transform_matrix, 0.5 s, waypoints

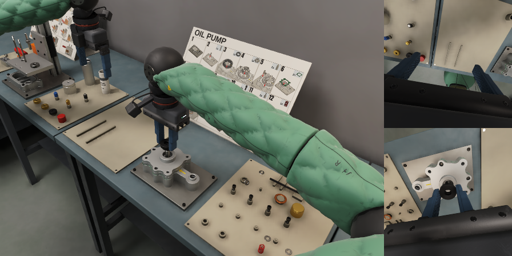R 664 32 895, 0 0 -100, -1 100 0, 32. L 698 361 983, -1 0 -100, 0 -100 0, 110. Base. Camera 251 -380 1388, 62 50 -61, 64 -77 3
right matrix: -1.000 -0.007 -0.002 0.664 -0.007 1.000 0.004 0.032 0.002 0.004 -1.000 0.895; gripper: 0.032
left matrix: 1.000 0.002 -0.006 0.698 0.002 -1.000 0.004 0.361 -0.006 -0.004 -1.000 0.983; gripper: 0.110
base: 0.000 0.000 0.000

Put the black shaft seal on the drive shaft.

right matrix: -1.000 0.002 0.004 0.665 0.002 1.000 -0.002 0.032 -0.004 -0.002 -1.000 0.890; gripper: 0.001
left matrix: 1.000 0.002 -0.006 0.699 0.002 -1.000 0.005 0.361 -0.006 -0.005 -1.000 0.983
